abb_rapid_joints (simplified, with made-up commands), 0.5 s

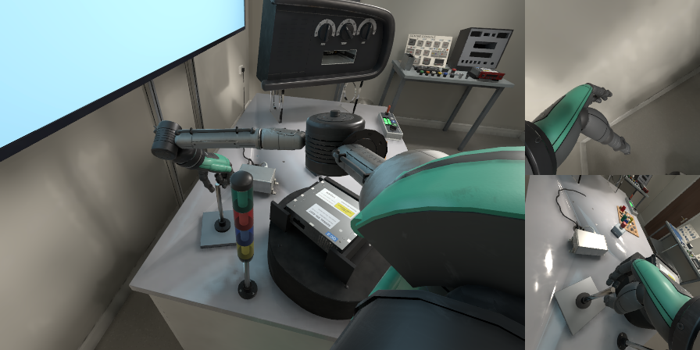R joints 75 40 -84 80 50 -108 130, 531 -302 958, 0 0 -100, -4 -100 0, 20, tips 15 31 124, 24 64 125, 7 66 125, -10 41 62, -21 40 58. L joints 9 29 -12 121 2 -97 52, 449 280 947, -1 0 -100, -82 -57 1, 96, tips 15 12 123, 21 -106 124, 4 -106 125, -13 -107 122, -28 -104 102. Torso joints 344. Base. Head -42 38. Camera 81 -58 1412, 56 -53 -64, -67 -74 3
T_ROB_R: MoveAbsJ [75.3,39.8,-84.0,80.2,50.5,-108.1,129.8], v10, fine, tool0;
T_ROB_R: g_MoveTo 19.5;
T_ROB_R: Set_thumb [14.6,30.8,124.4];
T_ROB_R: Set_index [23.8,64.3,125.2];
T_ROB_R: Set_middle [6.6,66.3,125.4];
T_ROB_R: Set_ring [-10.0,40.6,61.7];
T_ROB_R: Set_little [-21.5,39.7,57.6];
T_ROB_L: MoveAbsJ [9.1,28.8,-12.2,120.9,1.6,-97.5,52.0], v10, fine, tool0;
T_ROB_L: g_MoveTo 96.0;
T_ROB_L: Set_thumb [15.1,12.0,123.1];
T_ROB_L: Set_index [21.1,-105.7,124.2];
T_ROB_L: Set_middle [4.0,-106.2,125.3];
T_ROB_L: Set_ring [-12.5,-106.9,121.5];
T_ROB_L: Set_little [-28.1,-104.4,102.2];
Set_torso [343.8];
Set_base [0.0,0.0,0.0];
Set_head [-41.9,37.9];

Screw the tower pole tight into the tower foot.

T_ROB_R: MoveAbsJ [75.6,44.8,-85.7,88.0,47.2,-101.8,120.0], v80, fine, tool0;
T_ROB_R: g_MoveTo 17.6;
T_ROB_R: Set_thumb [14.3,30.2,124.3];
T_ROB_R: Set_index [23.8,62.7,125.5];
T_ROB_R: Set_middle [6.5,64.0,125.2];
T_ROB_R: Set_ring [-9.9,40.4,65.8];
T_ROB_R: Set_little [-21.1,39.4,59.2];
T_ROB_L: MoveAbsJ [9.1,28.8,-12.3,121.1,1.5,-97.6,52.0], v10, fine, tool0;
Set_base [-0.1,0.1,0.0];
